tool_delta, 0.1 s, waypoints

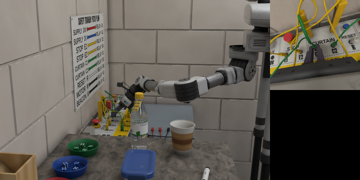R -111 560 1687, -67 74 9, 14 0 99, 12. Base. Camera 641, 0 25 97, 100 0 0

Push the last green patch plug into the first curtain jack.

R499500501500500500488 B500500500
